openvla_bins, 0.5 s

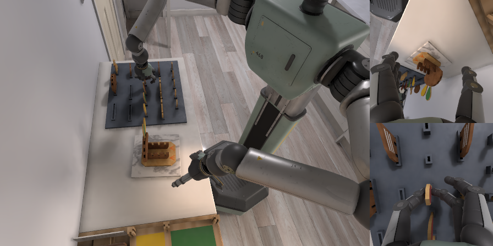R -226 -253 1265, -7 27 96, 99 -9 10, 1, tips 0 -14 146, 23 35 147, 0 5 143, -23 34 147. L 18 175 824, -34 28 90, -69 57 -44, 126, tips 0 76 145, 23 -74 147, 0 -74 147, -23 -74 147. Base. Camera 954, 4 -58 -81

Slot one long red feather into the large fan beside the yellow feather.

130 99 75 113 128 130 0 128 128 128 128 128 128 128 128 128 128 128 128 128 128 128 128 128 128 255 128 128 128 128 128 128 128 128 128 128 128 128 128 128 128
